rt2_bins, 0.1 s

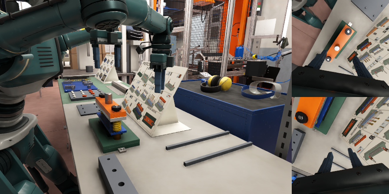R 510 -105 198, 0 0 -100, 48 88 0, 46. L 329 -16 274, 0 -1 -100, 80 60 0, 80. Base. Camera 335 -742 337, 19 95 -25, 98 -19 1

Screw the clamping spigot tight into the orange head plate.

0 128 128 128 128 128 128 148 128 130 129 128 128 128 70 128 128 128
